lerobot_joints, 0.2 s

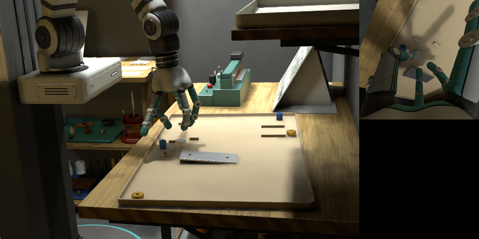R joints 26 14 128 4 31 -18, 451 -178 66, 12 -2 -99, 98 -19 12, 39, tips 0 -28 147, 113 -37 129, 16 22 147, -16 22 146, -112 -36 129. Torso joints 563. Base. Camera 762 -1355 438, -24 93 -29, 97 23 -6
{"j1.pos": 25.7, "j2.pos": 14.0, "j3.pos": 128.4, "j4.pos": 4.0, "j5.pos": 31.2, "j6.pos": -18.1, "grip.pos": 25, "thumb_x.pos": 0.0, "thumb_y.pos": -27.5, "thumb_z.pos": 146.6, "index_x.pos": 112.7, "index_y.pos": -36.9, "index_z.pos": 129.0, "middle_x.pos": 16.2, "middle_y.pos": 22.3, "middle_z.pos": 146.8, "ring_x.pos": -15.9, "ring_y.pos": 22.3, "ring_z.pos": 146.5, "little_x.pos": -112.5, "little_y.pos": -36.4, "little_z.pos": 129.3, "t1.pos": 562.8, "forward.pos": 0.0, "left.pos": 0.0, "turn_left.pos": 0.0}

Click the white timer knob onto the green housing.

{"j1.pos": 26.2, "j2.pos": 15.4, "j3.pos": 128.1, "j4.pos": 3.4, "j5.pos": 29.8, "j6.pos": -18.2, "grip.pos": 25, "thumb_x.pos": 0.0, "thumb_y.pos": -26.8, "thumb_z.pos": 146.5, "index_x.pos": 112.1, "index_y.pos": -36.2, "index_z.pos": 129.5, "middle_x.pos": 15.6, "middle_y.pos": 21.7, "middle_z.pos": 146.7, "ring_x.pos": -15.7, "ring_y.pos": 22.1, "ring_z.pos": 146.5, "little_x.pos": -111.7, "little_y.pos": -36.4, "little_z.pos": 130.1, "t1.pos": 562.9, "forward.pos": 0.0, "left.pos": 0.1, "turn_left.pos": 0.0}
